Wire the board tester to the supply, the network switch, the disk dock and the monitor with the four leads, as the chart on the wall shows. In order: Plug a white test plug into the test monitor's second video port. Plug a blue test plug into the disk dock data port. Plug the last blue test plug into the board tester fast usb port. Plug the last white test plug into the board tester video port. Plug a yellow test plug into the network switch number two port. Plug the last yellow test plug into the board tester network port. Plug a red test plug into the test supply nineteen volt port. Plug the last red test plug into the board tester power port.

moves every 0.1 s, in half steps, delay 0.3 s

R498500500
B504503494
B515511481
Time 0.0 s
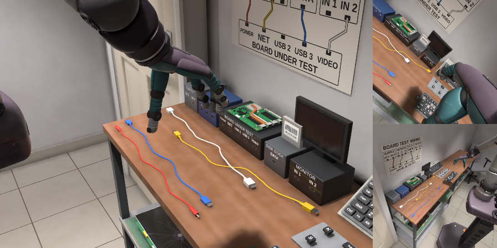C528 R495578403500600500578500562096t515488623i521606624m504606625r487607622l472604602e409473405

B528520463
B538527451
B540528449
B535524456
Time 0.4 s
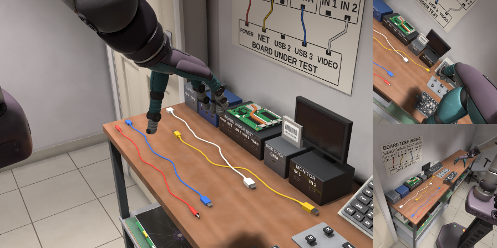C528 R495578402500600501581500559096t515488623i521606624m504606625r487607622l472604602e410473407

B522515471
hold
hold
hold
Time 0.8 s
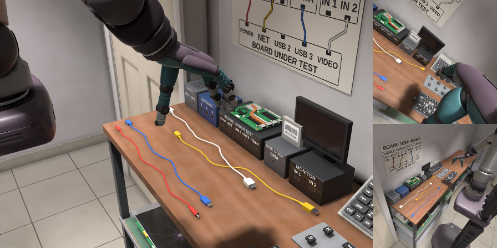C528 R499578407500600500588500548096t515488623i521606624m504606625r487607622l472604602e414473421

hold
hold
hold
hold
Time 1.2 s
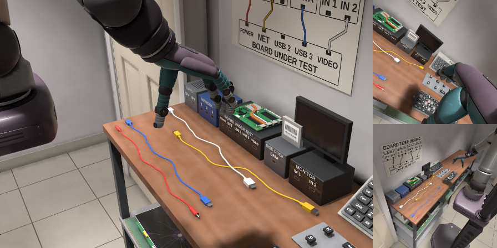C528 R499578404500600500588500547096t515488623i521606624m504606625r487607622l472604602e415473422

hold
hold
Ri499500500m500496500
Ri497500500m500476497r500484501l500495502
Ri496500500m501449480r500456492l502471507
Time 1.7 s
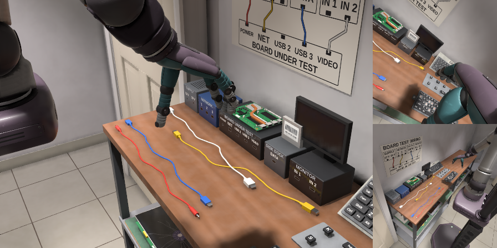C528 R499578405500600500588500547096t515488623i521606624m504606625r487607622l472604602e415473422

Ri495500500m502445456r502438465l506442491
Rm502465456r503452448l507441463
Rm501487473r503478457l505466455
Rl501493468
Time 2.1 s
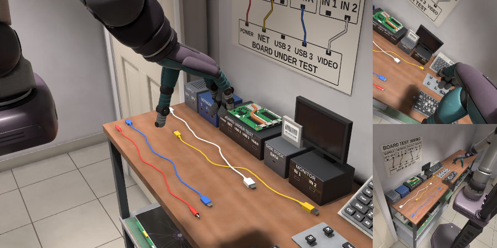C528 R499578405500600500588500547083t515488623i518605624m505567615r487575619l473586608e415473422

Rm500499495r500500495l500501487
Rr500500496l500500494
hold
hold
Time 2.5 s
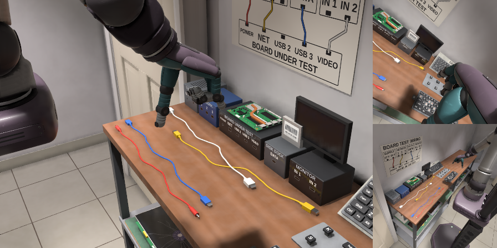C528 R499578405500600500588500547072t515488623i515605624m506543578r491540570l478539564e415473422

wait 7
R502502502500506500500t500509502i500485502
R507504507502514498500t500512501i500483498
R512508513502524498500t500512501i500485496
R515512517505532497500t500510498i500488485
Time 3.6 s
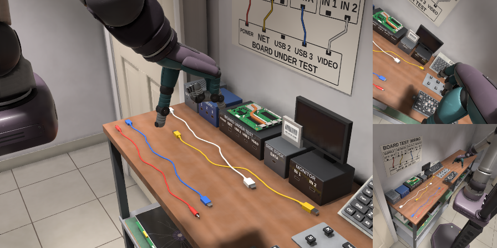C528 R499578405500600500588500547072t515488623i515605624m506544574r490540567l478539559e415473422

R518516522505542495500t500510493i501489485
R519518526505548495500t500512485i501489489
R521520529503552495500t500510484i501490495
R521522529503554495500t501511488i501492499
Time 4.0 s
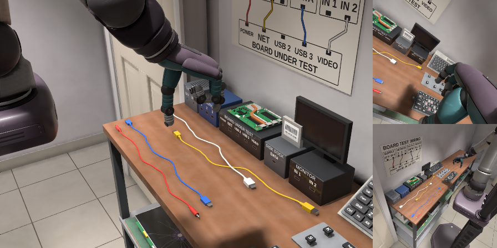C528 R501580407501600501592499539048t515502624i515585619m506544574r490540566l478539559e415473423

R521524529504554493500t501511495
R523526529504556493500t500505499i501495498m500500499r500500499
R522526531504554493500t500501500i500499500m501500500
R522528531504556493500t500501500m501500500
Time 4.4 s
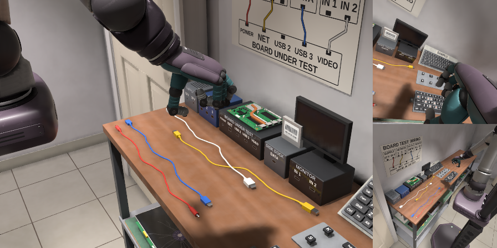C528 R504583411504600503599496514026t516516608i517571608m506544574r490540566l478539559e415473426

R522526531502554492500m500500501
R522524531501556494500t500503499i500497499m499500500
R524522532502556492500t501510497i502490496m500500497r500501498l501501498
R523524537501556494500t501501500i500501500m500500499r499500500l501500500
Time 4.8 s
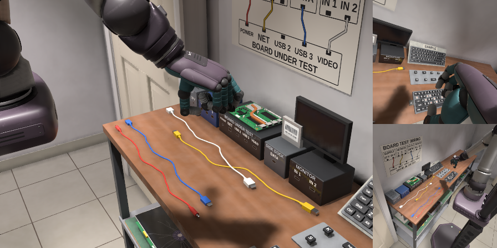C528 R508587415509600504599492485019t516521607i517568607m507544574r490540566l478539559e417473425

R523526537502554492500m500500501l500500501
R523526535499554494500t500496501
R521528535499554494500r500500501e584534489
R521528535499554494500e589538494
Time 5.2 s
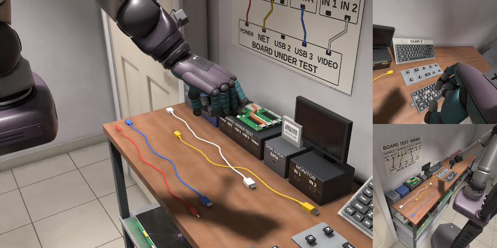C528 R512591420513599502589489457009t517528605i518562605m506543572r490540565l479539558e423475420

R521530535499556494500e592544499
R524530533499556494500e594546509
R524530533499556494500e594550517
R522528533497554493500e591552523
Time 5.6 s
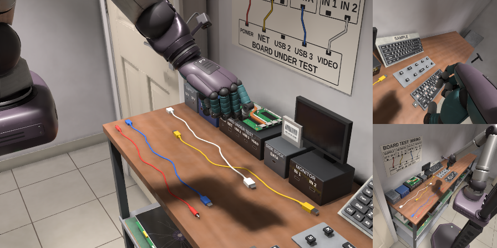C528 R516595425516599498573487433016t517525606i517569607m506543574r490540566l478539560e435480419

R521528535497554493500
R519530535497554493500
R519532535499556494500
R519534535499556494500
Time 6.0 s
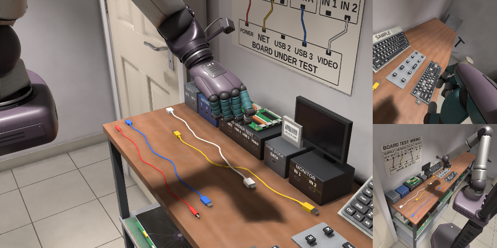C528 R520599430518598493550484415017t517525606i517569607m506543574r490540566l478539560e449487420

R519536535499556494500
R519536535499554494500
R517538536499554494500
R517540536499554494500
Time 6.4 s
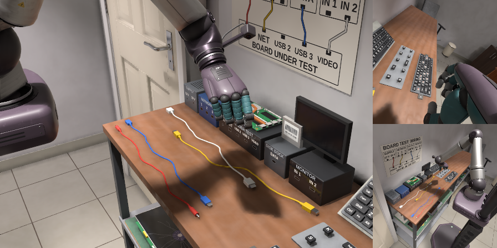C528 R524604435519597487523482404017t517525606i517569607m506543574r490540566l478539560e461495425

R515542538499554494500
R514542540502554492500
R512546543502554490500
R510548543504554489500
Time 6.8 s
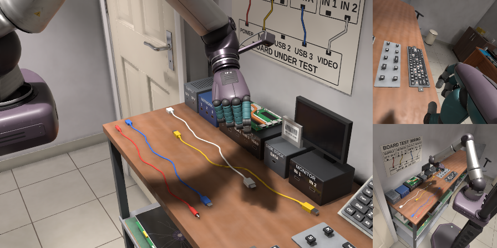C528 R527610440517597481494482402017t517525606i517569607m506543574r490540566l478539560e471505432

R507554544504554489500
R508558542505554487500
R507560544503554484500
R505564546503552484500
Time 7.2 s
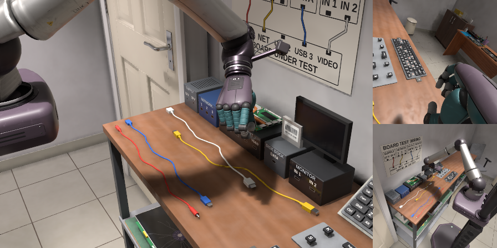C528 R529617446515596477466484407017t517525606i517569607m506543574r490540566l478539560e479516438

R504566548501552484500
R502570549501552484500
R504574550499552484500
R504576548499552484500
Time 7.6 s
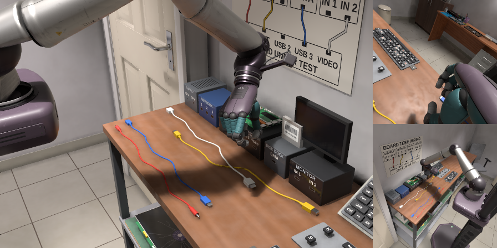C528 R530626453516595475440489421017t517525606i517569607m506543574r490540566l478539560e484528443

R504574540499546485500
R504568531498540487500
R501556523498532489500
R501544516500524492500
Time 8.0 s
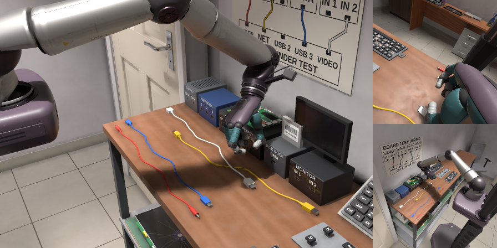C528 R531637461516594470420494440017t517525606i517569607m506543574r490540566l478539560e487541450

R500528510
hold
hold
hold
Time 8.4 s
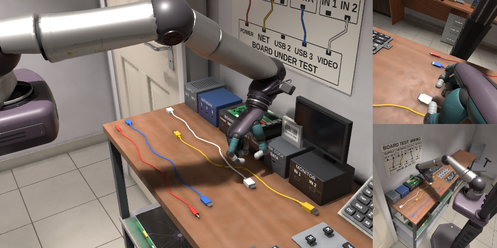C528 R532646465515593466410499457017t517525606i517569607m506543574r490540566l478539560e488553454

hold
R498498498
hold
hold
R497496495
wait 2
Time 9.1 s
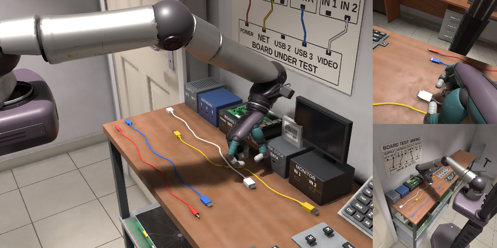C528 R532648466515593466409500459017t517525606i517569607m506543574r490540566l478539560e488554455

hold
hold
R492526490
R487550483
R485566483
